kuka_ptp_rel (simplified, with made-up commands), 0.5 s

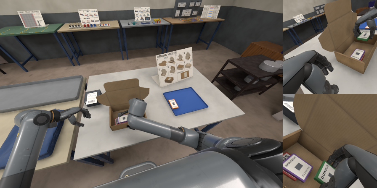R joints 14 27 -52 122 -5 -90 61, 466 -52 905, 0 -1 -100, 100 -2 0, 50, tips 16 9 124, 26 75 125, 6 76 124, -15 75 121. L joints -6 35 4 126 63 -81 -3, 452 243 935, -17 -29 -94, -87 50 1, 36, tips 17 -20 123, 26 -73 125, 6 -73 124, -15 -73 121. Torso joints 708. Base. Head -14 49. Camera 125 -21 1460, 64 -16 -75, -25 -97 0

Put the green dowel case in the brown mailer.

R: PTP_REL {A1 -2.40, A2 0.57, A3 -2.71, A4 -7.69, A5 -3.43, A6 9.63, A7 2.77}
R: GRIP(35.4)
L: PTP_REL {A1 -0.05, A2 -0.03, A3 -0.07, A4 0.07, A5 -0.10, A6 0.04, A7 0.02}
L: GRIP(36.7)
